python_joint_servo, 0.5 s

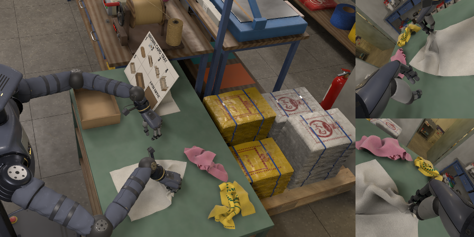R joints 65 40 -69 88 36 -73 62, 668 -244 899, 6 -2 -100, 96 -26 7, 0, tips 14 38 123, 23 50 126, 2 47 124, -10 43 56, -22 42 51. L joints 78 22 -73 69 83 -60 -12, 659 32 952, 0 0 -100, -57 82 0, 20, tips 15 -29 124, 23 -64 125, 7 -64 125, -10 -40 66, -22 -39 60. Torso joints 678. Base. Camera 226 -1037 2270, 33 62 -72, 93 -36 11
right.servo_j([1.135, 0.705, -1.197, 1.527, 0.620, -1.271, 1.088])
right.gripper.move(0.000)
right.move_thumb(0.014, 0.038, 0.123)
right.move_index(0.023, 0.050, 0.126)
right.move_middle(0.002, 0.047, 0.124)
right.move_ring(-0.010, 0.043, 0.056)
right.move_little(-0.022, 0.042, 0.051)
left.servo_j([1.354, 0.378, -1.283, 1.197, 1.441, -1.052, -0.217])
left.gripper.move(0.020)
left.move_thumb(0.015, -0.029, 0.124)
left.move_index(0.023, -0.064, 0.125)
left.move_middle(0.007, -0.064, 0.125)
left.move_ring(-0.010, -0.040, 0.066)
left.move_little(-0.022, -0.039, 0.060)
torso.move(0.678)
base.move(0.000, 0.000, 0.000)

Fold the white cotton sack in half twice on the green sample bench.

right.servo_j([1.101, 0.725, -1.228, 1.633, 0.649, -1.316, 1.136])
right.move_thumb(0.017, 0.059, 0.115)
right.move_index(0.021, 0.038, 0.120)
right.move_middle(0.005, 0.039, 0.120)
right.move_little(-0.021, 0.042, 0.051)
left.servo_j([1.353, 0.378, -1.283, 1.197, 1.440, -1.051, -0.217])
left.move_thumb(0.015, -0.028, 0.125)
left.move_ring(-0.010, -0.041, 0.065)
left.move_little(-0.021, -0.039, 0.059)
